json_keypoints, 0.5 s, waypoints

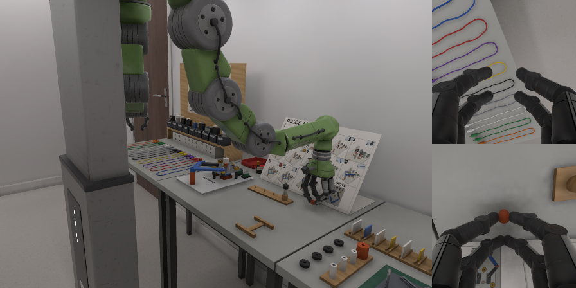R 561 -238 35, 0 0 -100, 3 100 0, 10, tips 18 -13 146, 18 14 146, -18 5 146, -18 -5 146. L 236 550 195, 0 0 -100, -91 42 0, 30, tips 18 23 147, 18 -23 147, -18 -23 146, -18 23 147. Base. Camera -314 -778 480, 59 76 -25, 79 -61 2
{"right": {"points": [560.5, -237.5, 154.8, 560.1, -252.9, 34.8, 560.9, -222.7, 34.8], "thumb": [18.4, -12.7, 146.0], "index": [18.4, 13.6, 146.1], "middle": [-18.4, 5.1, 146.2], "ring": [-18.4, -5.4, 145.8]}, "left": {"points": [236.4, 549.6, 314.6, 213.7, 560.3, 194.7, 258.7, 539.2, 194.6], "thumb": [18.3, 22.6, 146.5], "index": [18.4, -23.1, 146.6], "middle": [-18.4, -22.8, 146.3], "ring": [-18.4, 23.0, 146.8]}, "base": [0.0, 0.0, 0.000]}

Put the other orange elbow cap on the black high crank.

{"right": {"points": [538.4, -179.3, 224.3, 538.8, -189.8, 104.3, 537.4, -169.8, 104.2], "thumb": [18.4, 0.0, 140.1], "index": [18.4, -5.5, 137.5], "middle": [-18.4, -12.5, 137.2], "ring": [-18.4, 12.1, 136.3]}, "left": {"points": [236.4, 549.6, 314.7, 213.8, 560.1, 194.8, 258.6, 539.1, 194.6], "index": [18.4, -23.2, 146.5], "middle": [-18.4, -22.9, 146.3], "ring": [-18.4, 23.1, 146.8]}, "base": [0.1, 0.1, 0.000]}
